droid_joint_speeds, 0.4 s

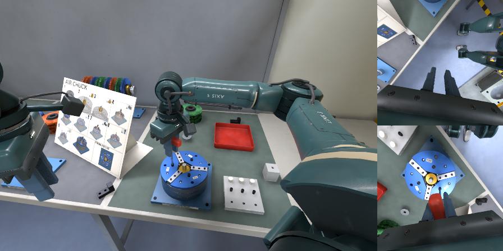R joints 85 56 -81 108 -93 93 -142, 448 -251 151, 4 1 -100, -24 97 0, 17. L joints 123 19 -106 101 -60 81 -31, 399 31 260, 0 0 -100, -96 27 0, 22. Torso joints 421. Base. Head -37 34. Camera 99 -53 517, 66 -50 -57, -60 -80 0

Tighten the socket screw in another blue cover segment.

[-0.03, -0.04, 0.01, 0.00, -0.05, 0.04, 1.32, 1.00, -0.01, 0.00, -0.01, 0.00, -0.01, -0.01, 0.00, 0.80, 0.005, 0.000, 0.000, 0.000, 0.00, 0.00]
